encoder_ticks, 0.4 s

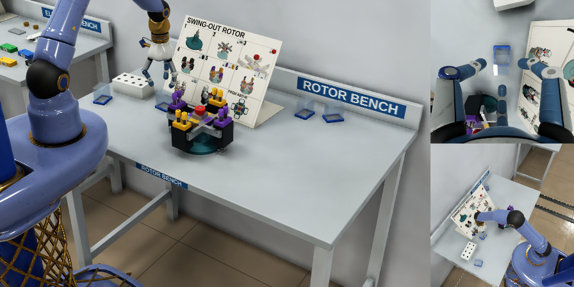R joints -9 35 -11 100 9 45 30, 538 12 105, 1 1 -100, 81 -58 0, 63, tips 0 -40 147, 34 20 147, -34 20 147. Torso joints 593. Base. Camera -783 -1144 943, 69 49 -53, 57 -82 -1
1941,2449,1925,3187,2154,2562,2385,63,0,-40,147,34,20,147,-34,20,147,593,0,0,2048

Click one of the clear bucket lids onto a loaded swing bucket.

1951,2464,1929,3196,2159,2539,2374,64,0,-39,147,35,19,147,-34,19,147,593,0,0,2048
